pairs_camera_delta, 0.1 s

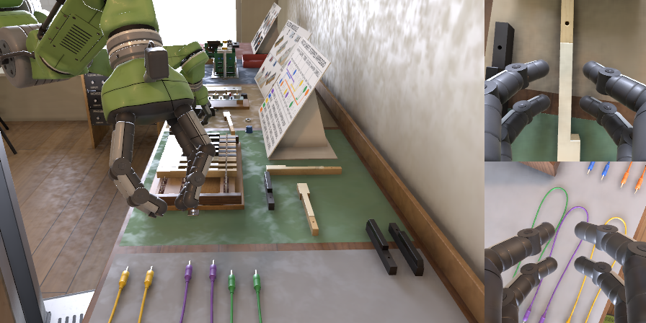R -76 41 452, 24 97 -8, -90 19 -40, 17, tips 19 -16 147, 18 16 146, -18 16 146, -18 -16 147. L -159 -136 1390, -7 61 79, 99 -6 13, 29, tips 18 23 147, 18 -22 147, -18 -22 147, -18 22 147. Base. Camera 486, 0 -91 -42

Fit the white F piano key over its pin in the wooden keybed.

R: position x=+0 y=+0 z=+0 grip=+1 thumb thumb_x=+0 thumb_y=+0 thumb_z=+0 index index_x=+0 index_y=+0 index_z=+0 middle middle_x=+0 middle_y=+0 middle_z=+0 ring ring_x=+0 ring_y=+0 ring_z=+0 | L: position x=+0 y=+0 z=+0 rotation rx=+0.0 ry=+0.1 rz=+0.0 grip=-7 thumb thumb_x=+0 thumb_y=-5 thumb_z=+0 index index_x=+0 index_y=+6 index_z=+0 middle middle_x=+0 middle_y=+6 middle_z=+0 ring ring_x=+0 ring_y=-5 ring_z=+0
